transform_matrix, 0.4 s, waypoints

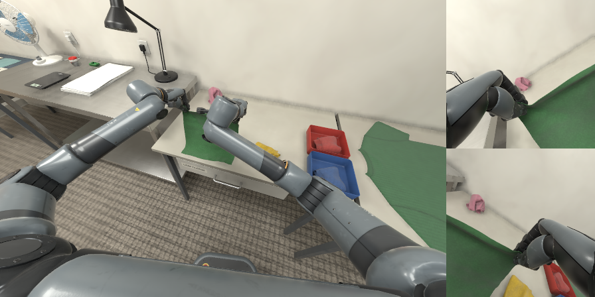R 637 9 1014, 30 -10 -95, 90 -31 32, 0, tips 16 36 125, 24 50 125, 6 48 125, -14 43 56. L 688 236 1014, 27 -20 -94, -93 20 -31, 0, tips 15 -38 124, 24 -50 125, 6 -50 125, -14 -43 56. Base. Head 6 50. Camera 127 8 1422, 64 7 -77, 10 -99 0
right matrix: 0.323 0.897 0.300 0.637 0.946 -0.307 -0.100 0.009 0.002 0.317 -0.949 1.014; gripper: 0.000; thumb: 0.016 0.036 0.125; index: 0.024 0.050 0.125; middle: 0.006 0.048 0.125; ring: -0.014 0.043 0.056
left matrix: -0.255 -0.928 0.272 0.688 -0.958 0.204 -0.203 0.236 0.133 -0.312 -0.941 1.014; gripper: 0.000; thumb: 0.015 -0.038 0.124; index: 0.024 -0.050 0.125; middle: 0.006 -0.050 0.125; ring: -0.014 -0.043 0.056
base: 0.000 0.000 0.000
head: 0.104 0.874

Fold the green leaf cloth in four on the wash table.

right matrix: 0.316 0.898 0.305 0.647 0.949 -0.298 -0.105 0.006 -0.003 0.322 -0.947 1.006; thumb: 0.019 0.059 0.116; index: 0.023 0.039 0.120; middle: 0.006 0.039 0.120; ring: -0.013 0.042 0.056
left matrix: -0.256 -0.925 0.280 0.699 -0.958 0.204 -0.202 0.234 0.130 -0.320 -0.938 1.006; thumb: 0.019 -0.061 0.116; index: 0.023 -0.038 0.120; middle: 0.006 -0.040 0.119; ring: -0.013 -0.043 0.056
